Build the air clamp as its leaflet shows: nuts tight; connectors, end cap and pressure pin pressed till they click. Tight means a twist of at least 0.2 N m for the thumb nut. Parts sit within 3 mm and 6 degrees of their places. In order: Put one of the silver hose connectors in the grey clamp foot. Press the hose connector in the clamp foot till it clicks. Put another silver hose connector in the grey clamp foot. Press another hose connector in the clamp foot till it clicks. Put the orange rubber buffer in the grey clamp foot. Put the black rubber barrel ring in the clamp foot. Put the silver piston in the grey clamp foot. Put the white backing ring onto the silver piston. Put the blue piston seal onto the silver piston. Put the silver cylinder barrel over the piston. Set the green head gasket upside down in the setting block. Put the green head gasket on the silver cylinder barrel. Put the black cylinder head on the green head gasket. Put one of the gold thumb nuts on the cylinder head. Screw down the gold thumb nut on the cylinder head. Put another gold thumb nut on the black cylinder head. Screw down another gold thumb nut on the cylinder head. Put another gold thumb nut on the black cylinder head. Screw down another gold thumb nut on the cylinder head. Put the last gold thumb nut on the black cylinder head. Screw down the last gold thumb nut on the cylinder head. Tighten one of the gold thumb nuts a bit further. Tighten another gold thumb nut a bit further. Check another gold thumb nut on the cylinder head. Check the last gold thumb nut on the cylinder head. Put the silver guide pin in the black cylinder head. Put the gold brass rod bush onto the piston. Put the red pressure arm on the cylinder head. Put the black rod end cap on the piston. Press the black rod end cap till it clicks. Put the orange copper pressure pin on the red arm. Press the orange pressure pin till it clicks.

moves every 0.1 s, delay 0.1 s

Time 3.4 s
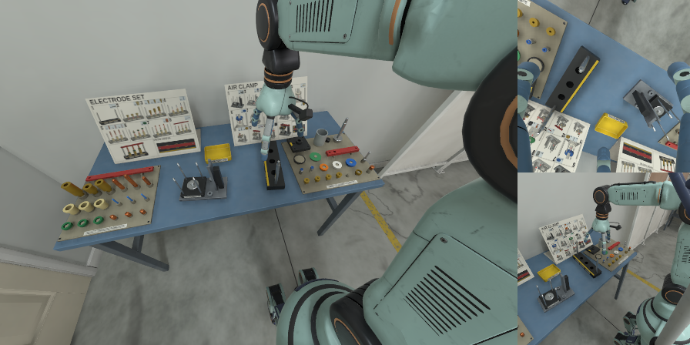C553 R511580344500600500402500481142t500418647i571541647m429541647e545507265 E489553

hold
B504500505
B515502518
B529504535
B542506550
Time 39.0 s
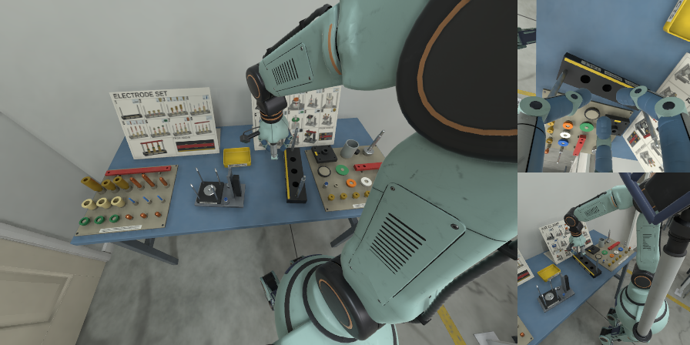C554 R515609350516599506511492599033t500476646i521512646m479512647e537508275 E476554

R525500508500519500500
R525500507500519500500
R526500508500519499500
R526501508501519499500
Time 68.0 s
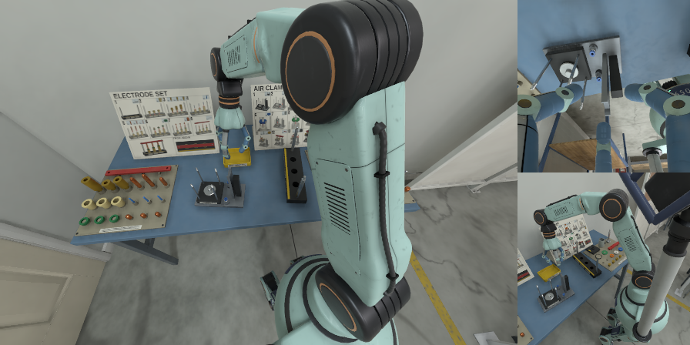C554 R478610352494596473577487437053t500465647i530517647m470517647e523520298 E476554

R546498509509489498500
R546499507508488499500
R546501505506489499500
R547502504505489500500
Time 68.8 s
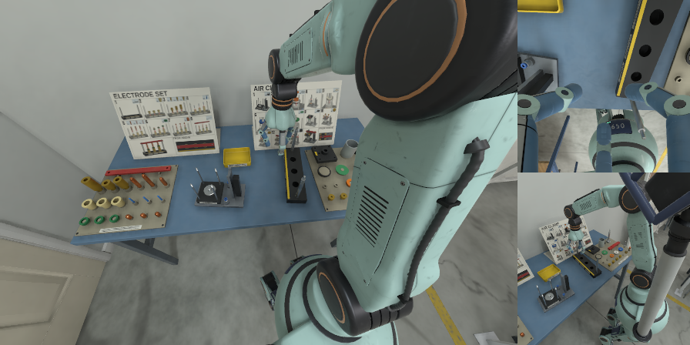C554 R518611358500600491593497464054t500465647i530518647m469518647e537512287 E476554

R548502502503490500500
R547501502503490500500
R547502501503490500500
R548503501504490500500
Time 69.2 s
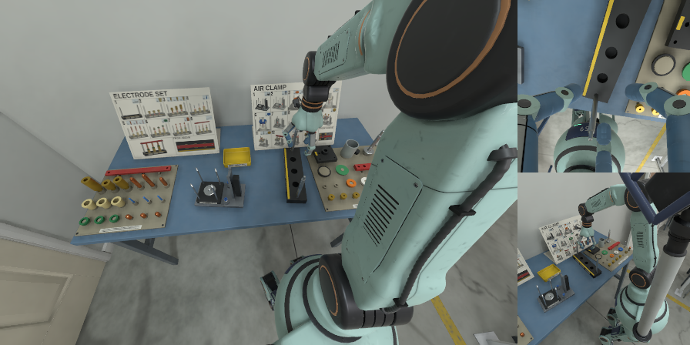C554 R540612359500600495598499479054t500465647i530518647m469518647e541510284 E476554

R548507499503491499500
R547512496502493499500
R544517494501494499500
R542522493500495499500
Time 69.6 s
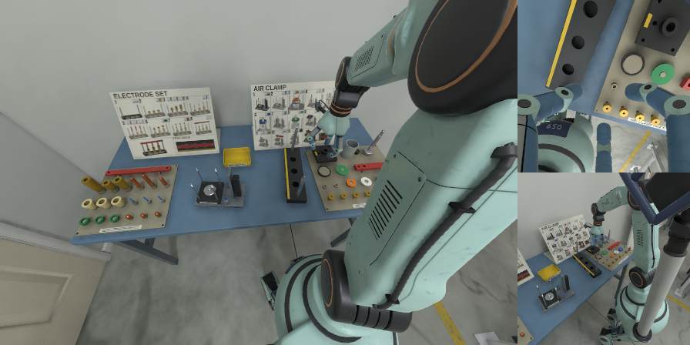C554 R560615358499600500600501492054t500465647i530518647m469518647e546510284 E476554

R541524492500495499500
R541525490500495499500
R540524490500495499500
R537522491500495499500
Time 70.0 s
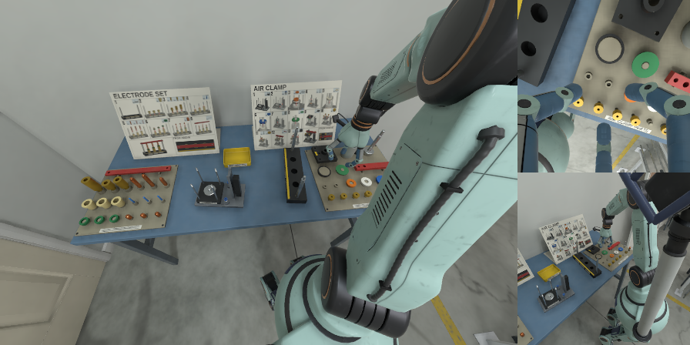C554 R579625355500600500600500500054t500465647i530518647m469518647e552512289 E476554

R534521492500496499500
R531520492500496500500
R524520494500497500500
R517521496500498499500
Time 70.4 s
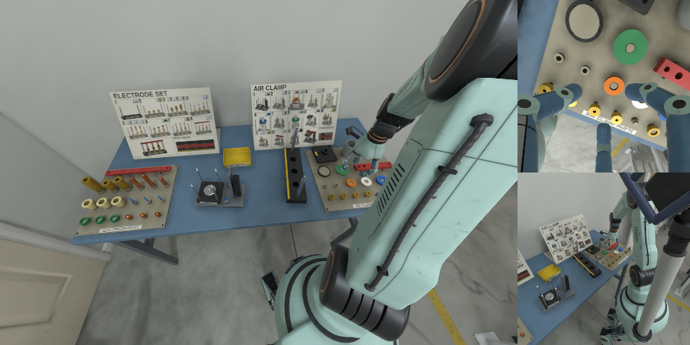C554 R596636351499600500600501507054t500465647i530518647m469518647e561517296 E476554

R510522498
R506522500
R503520501
R500517500
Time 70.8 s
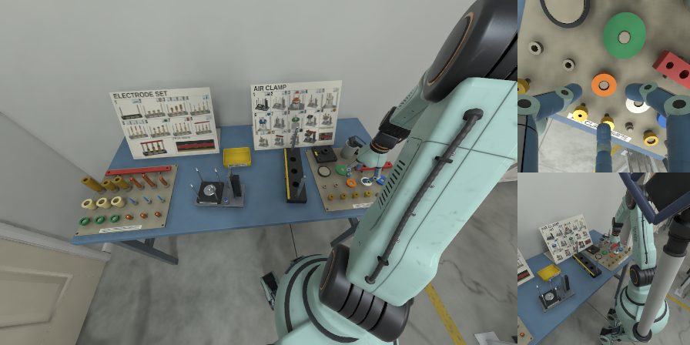C554 R600645350500600499600500509054t500465647i530518647m469518647e565521302 E476554

R499514499
R499510499
R499506500
hold
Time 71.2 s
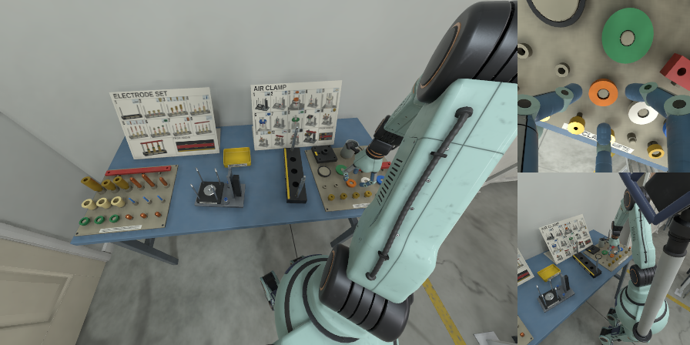C554 R600651350500600499600500509054t500465647i530518647m469518647e566522304 E476554

hold
hold
R501502499
R501505499
R501507500
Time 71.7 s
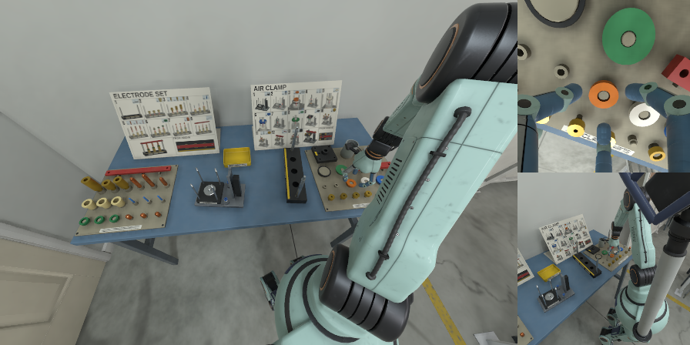C554 R600651350500600500600500509054t500465647i530518647m469518647e566523304 E476554

R500508500
R500509499
R500509498
R501508499
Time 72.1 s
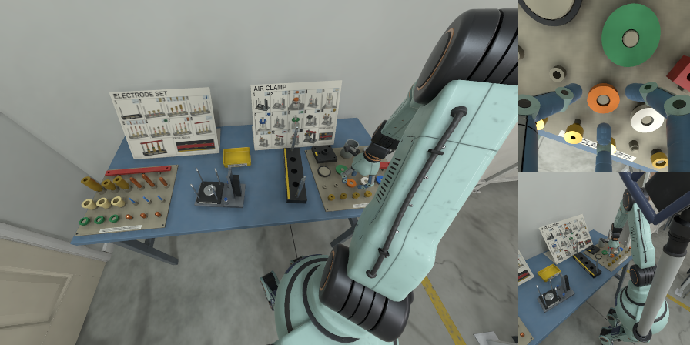C554 R600655350500600500600500509054t500465647i530518647m469518647e567524306 E476554

R501507499
R500506499
R499505499
R499504500
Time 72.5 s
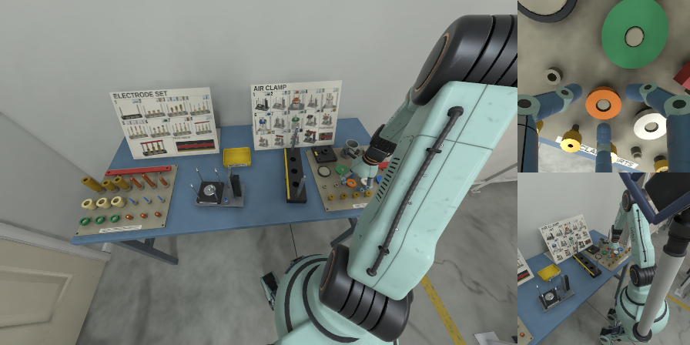C554 R600658349500600500600500509054t500465647i530518647m469518647e569526308 E476554

hold
hold
R500500500
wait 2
R500500501t500506500i495497500m505497500
hold
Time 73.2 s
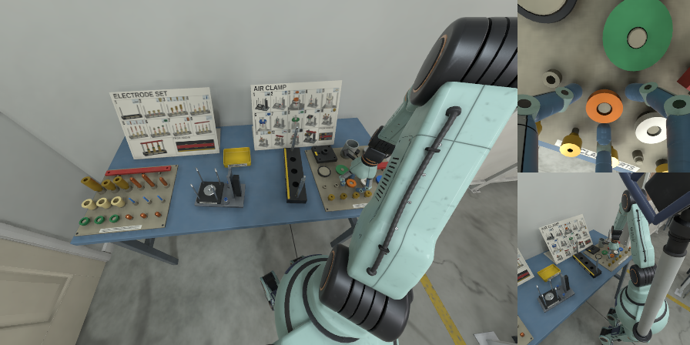C554 R600659349500600500600500509054t500465647i530518647m469518647e569526309 E476554

Rt500506500i495497500m505497500
Rt500506500i495497500m505497500
Rt500506500i495497500m505497500
Rt500506500i495497500m505497500
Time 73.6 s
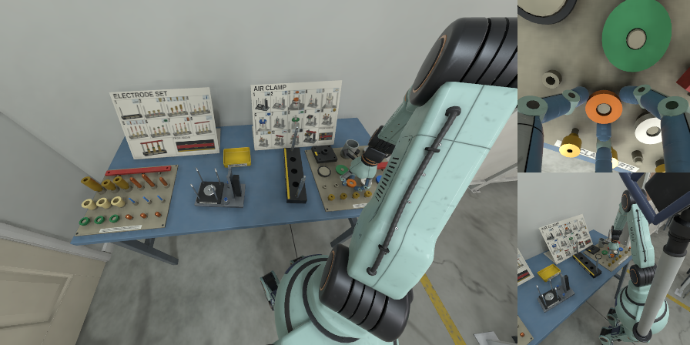C554 R600659350500600500600500509039t500473647i524514647m476514647e569526309 E476554

Rt500502499i497498499m503498499
Rt500506497i492495496m508495496
Rt500510495i486492493m513492493
Rt500512495i485492493m515492493
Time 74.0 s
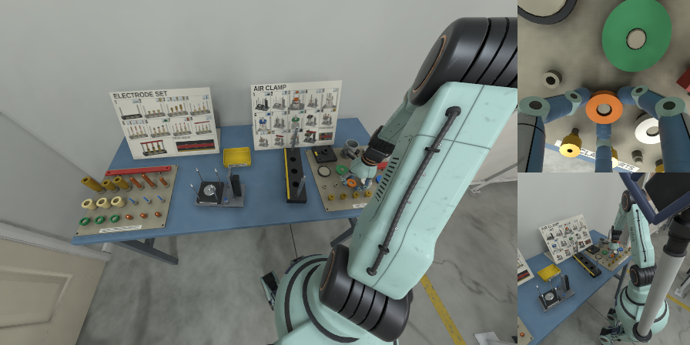C554 R600659350500600500600500509035t500475646i522512647m477513646e569526309 E476554

Rm514492494
hold
R500499500
R499495501
R499491501
